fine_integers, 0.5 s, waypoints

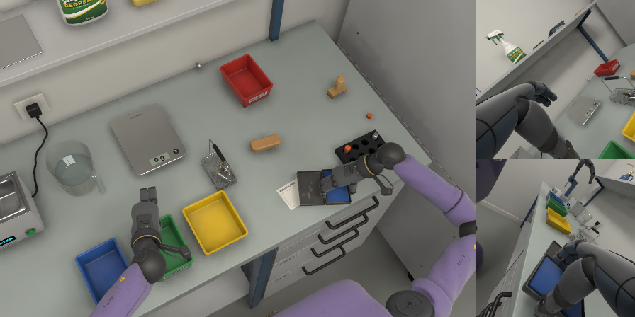R 473 -352 73, 2 5 -100, 45 89 6, 67, tips 17 -2 106, 26 80 107, 7 80 107. L 581 151 254, 43 -13 -89, -85 26 -45, 83, tips 16 11 104, 26 -92 107, 7 -92 107. Camera 78 245 1393, 41 -26 -87, -48 -87 4
47312,-35159,7332,7315,30485,884,6713,1696,-230,10637,2632,8042,10681,718,8045,10681,58115,15093,25353,-16737,22641,-5368,8260,1646,1098,10410,2632,-9223,10675,718,-9223,10675

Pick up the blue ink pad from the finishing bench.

45853,-35938,5870,6318,30730,907,5220,1696,2370,10737,2632,5942,10481,718,6971,10664,58111,15082,25359,-16741,22639,-5376,8260,1652,1114,10449,2632,-9241,10672,718,-9242,10670
